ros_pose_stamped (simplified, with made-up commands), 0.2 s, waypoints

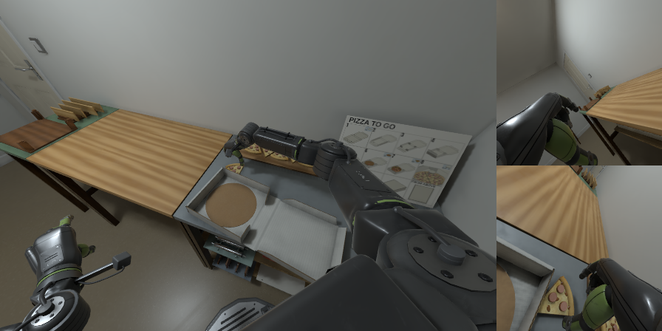R 660 -234 893, 5 -12 -99, 91 41 -1, 50, tips 15 2 124, 15 91 126, 6 44 74, -10 40 66, -21 39 59. L 460 279 1002, 68 19 -71, -68 -18 -71, 57, tips 15 2 125, 15 -96 126, 6 -44 74, -10 -40 66, -21 -39 60. Base. Head -26 45. Camera 97 -34 1447, 64 -31 -71, -43 -90 0
right_pose: {position: {x: 0.6605, y: -0.2345, z: 0.8926}, orientation: {x: 0.541, y: 0.838, z: -0.039, w: 0.055}}
right_gripper: {position: 0.0504}
right_thumb: {thumb_x: 0.0150, thumb_y: 0.0020, thumb_z: 0.1241}
right_index: {index_x: 0.0151, index_y: 0.0912, index_z: 0.1257}
right_middle: {middle_x: 0.0064, middle_y: 0.0436, middle_z: 0.0741}
right_ring: {ring_x: -0.0098, ring_y: 0.0403, ring_z: 0.0657}
right_little: {little_x: -0.0211, little_y: 0.0393, little_z: 0.0592}
left_pose: {position: {x: 0.4595, y: 0.2794, z: 1.0017}, orientation: {x: -0.733, y: 0.562, z: -0.232, w: 0.304}}
left_gripper: {position: 0.0568}
left_thumb: {thumb_x: 0.0152, thumb_y: 0.0020, thumb_z: 0.1248}
left_index: {index_x: 0.0150, index_y: -0.0959, index_z: 0.1258}
left_middle: {middle_x: 0.0061, middle_y: -0.0437, middle_z: 0.0741}
left_ring: {ring_x: -0.0097, ring_y: -0.0404, ring_z: 0.0664}
left_little: {little_x: -0.0215, little_y: -0.0392, little_z: 0.0596}
base: {forward: 0.0000, left: 0.0000, turn_left: 0.000}
head: {pan: -0.449, tilt: 0.785}

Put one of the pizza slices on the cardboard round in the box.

right_pose: {position: {x: 0.6638, y: -0.2310, z: 0.8870}, orientation: {x: 0.533, y: 0.843, z: -0.039, w: 0.061}}
right_thumb: {thumb_x: 0.0151, thumb_y: 0.0026, thumb_z: 0.1239}
right_index: {index_x: 0.0152, index_y: 0.0914, index_z: 0.1257}
right_middle: {middle_x: 0.0064, middle_y: 0.0437, middle_z: 0.0739}
right_ring: {ring_x: -0.0099, ring_y: 0.0405, ring_z: 0.0653}
right_little: {little_x: -0.0217, little_y: 0.0391, little_z: 0.0592}
left_pose: {position: {x: 0.4595, y: 0.2789, z: 1.0019}, orientation: {x: -0.733, y: 0.564, z: -0.230, w: 0.301}}
left_gripper: {position: 0.0559}
left_middle: {middle_x: 0.0059, middle_y: -0.0437, middle_z: 0.0741}
left_ring: {ring_x: -0.0098, ring_y: -0.0398, ring_z: 0.0663}
left_little: {little_x: -0.0212, little_y: -0.0393, little_z: 0.0587}
base: {forward: -0.0005, left: -0.0004, turn_left: 0.000}
head: {pan: -0.450, tilt: 0.785}
